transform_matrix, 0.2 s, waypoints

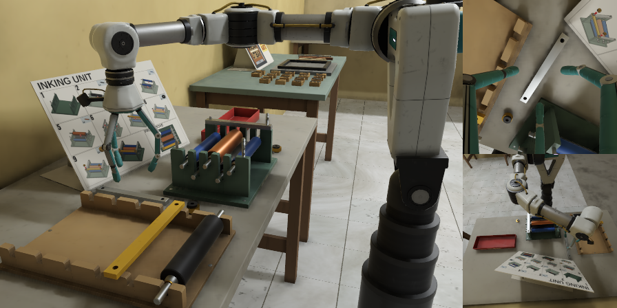R 638 67 80, 0 0 -100, -7 -100 0, 84, tips 0 -49 200, 42 24 200, -42 24 200. Camera 179 836 457, 24 -90 -37, -97 -26 0
matrix: 0.998 -0.068 0.004 0.638 -0.068 -0.998 0.000 0.067 0.004 -0.001 -1.000 0.080; gripper: 0.084; thumb: 0.000 -0.049 0.200; index: 0.042 0.024 0.200; middle: -0.042 0.024 0.200

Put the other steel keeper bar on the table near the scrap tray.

matrix: 0.997 -0.072 0.004 0.636 -0.072 -0.997 0.001 0.066 0.004 -0.001 -1.000 0.135; gripper: 0.097; thumb: 0.000 -0.055 0.200; index: 0.047 0.028 0.200; middle: -0.047 0.027 0.200
